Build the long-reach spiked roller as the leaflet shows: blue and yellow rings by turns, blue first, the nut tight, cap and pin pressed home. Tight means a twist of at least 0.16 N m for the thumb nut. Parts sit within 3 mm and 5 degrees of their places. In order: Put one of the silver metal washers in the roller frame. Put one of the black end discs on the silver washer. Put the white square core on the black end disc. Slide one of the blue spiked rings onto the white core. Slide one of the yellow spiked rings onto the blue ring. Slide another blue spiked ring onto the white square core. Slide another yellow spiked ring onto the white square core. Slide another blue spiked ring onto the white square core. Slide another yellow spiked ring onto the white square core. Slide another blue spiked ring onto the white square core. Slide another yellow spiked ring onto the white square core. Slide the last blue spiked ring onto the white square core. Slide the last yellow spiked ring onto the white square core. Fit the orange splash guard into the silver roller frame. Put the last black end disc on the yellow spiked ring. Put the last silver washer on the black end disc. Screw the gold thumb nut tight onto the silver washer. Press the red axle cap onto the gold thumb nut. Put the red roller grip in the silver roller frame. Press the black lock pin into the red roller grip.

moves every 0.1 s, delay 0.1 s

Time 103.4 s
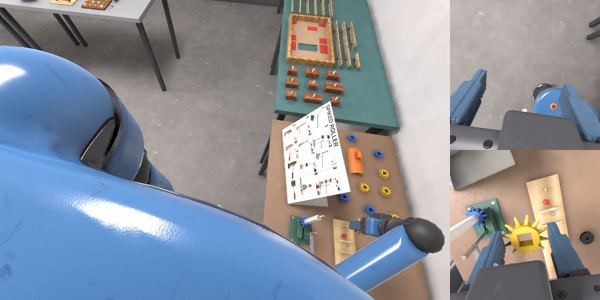C564 R613682268505599516597499476055e549652214 L407675333508591542598500482094e464651267

R458487513
R459490513
R462494512
R465497511
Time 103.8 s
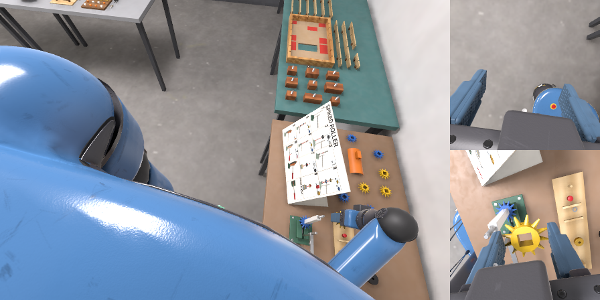C564 R595678273504598517597500477055e544651208 L407675333508591542598500482094e465651267

R472499508
R480501505
R489502502
R497503501500500500500
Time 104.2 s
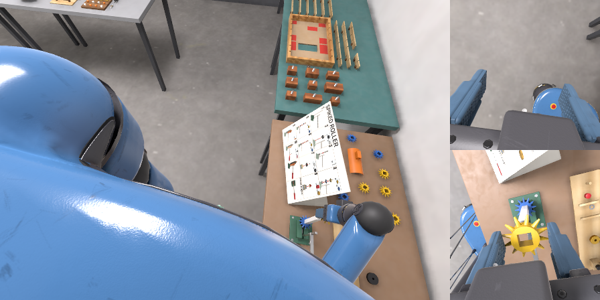C564 R586678275504598517597500477055e543650203 L407675333508591542598500482094e465651267

R500505501499500500500
R500508500498500501500
R500511500498500501500
R500514500497500501500
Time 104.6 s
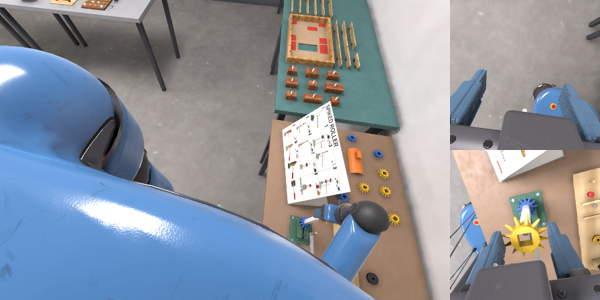C564 R586682276503599515597500477055e543650203 L407675333508591542598500482094e464651267

R500516500496500500500
R501516500496500500500
R500513499497500501500
R500510500
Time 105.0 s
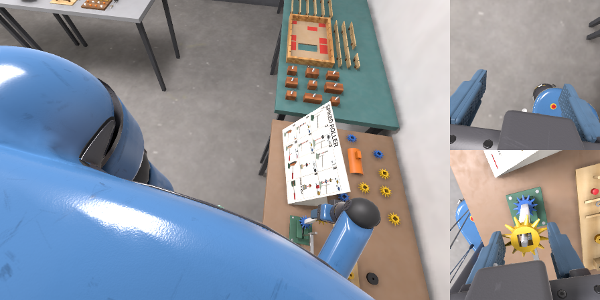C564 R586688275502600509597500477055e544651204 L407675333508591542598500482094e464651267

R500506500
hold
hold
R500500500
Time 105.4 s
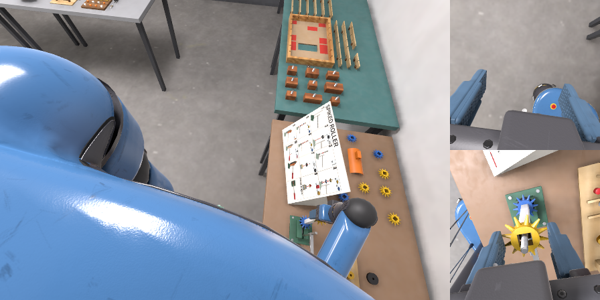C564 R586690276502600509597500477055e544651204 L407675333508591542598500482094e465651267

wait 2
R500500500
R499500500499499500500
R499501500
hold
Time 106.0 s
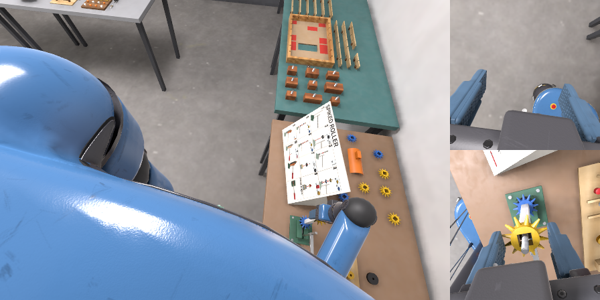C564 R586690276502600508597500478055e544651204 L407675333508591542598500482094e464651267

R500501500
R500501500
R500501500
R500502500
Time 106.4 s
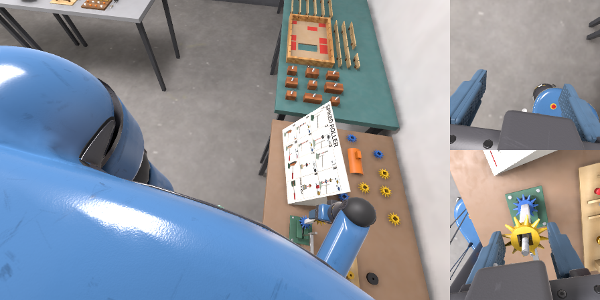C564 R586691276502600508597500478055e544651204 L407675333508591542598500482094e464651267

R500502500
R500503500
R500504500
R500504500
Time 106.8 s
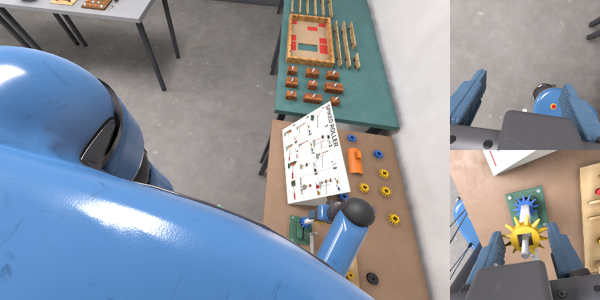C564 R586693276502600508597500478055e544651204 L407675333508591542598500482094e464651267

R500505500
R500505500
R500505500
R500506500
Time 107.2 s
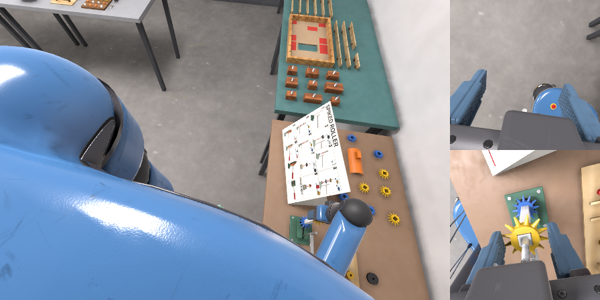C564 R586695276502600508597500478055e544651204 L407675333508591542598500482094e464651267

R500506500
R500505500
R500505500
R500505500
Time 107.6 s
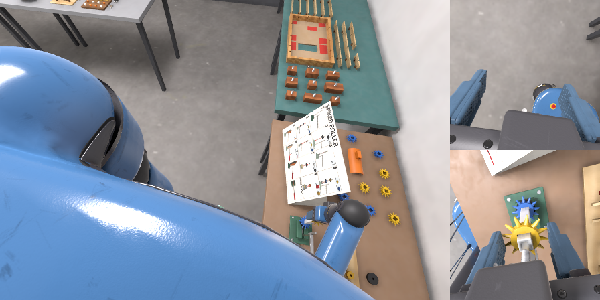C564 R586698276502600508597500478055e544650203 L407675333508591542598500482094e464651267

R500505500
R500505500
R500505500
R500504500
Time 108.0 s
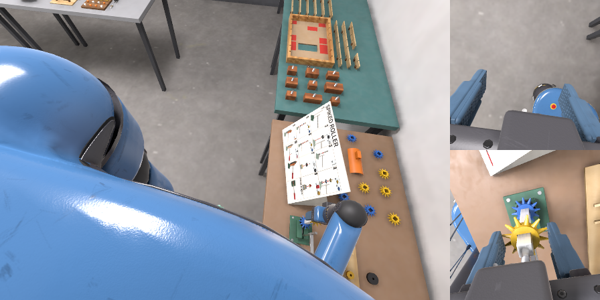C564 R586700276502600508597500478055e544650203 L407675333508591542598500482094e464651267

hold
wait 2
R500500500500500500514
hold
hold
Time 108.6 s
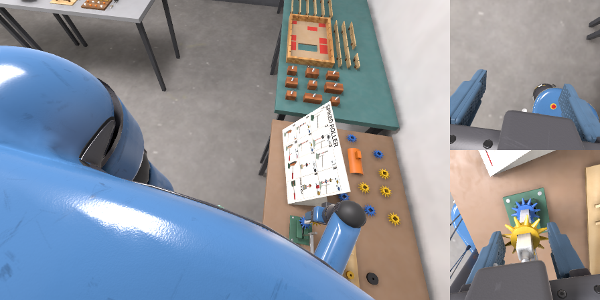C564 R586701276502600508597500478056e544650203 L407675333508591542598500482094e464651267

hold
hold
hold
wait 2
R498492492
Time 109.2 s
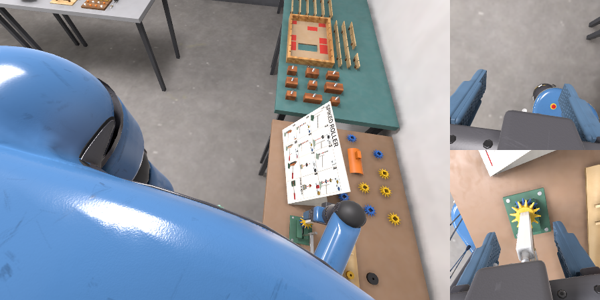C564 R586701276502600508597500478069e544650203 L407675333508591542598500482094e464651267

R497485483
R503484479500502500500
R511486479500505500500
R524492484500509500500
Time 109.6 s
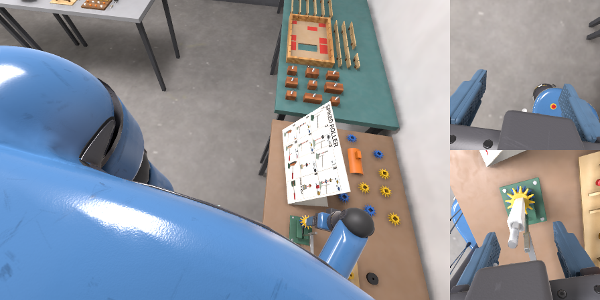C564 R587694268502600508597500474069e539649200 L407675333508591542598500482094e465651267

R535498490500512500500
R541501493500513500500
R542501493499514499500
R543501493499514499500
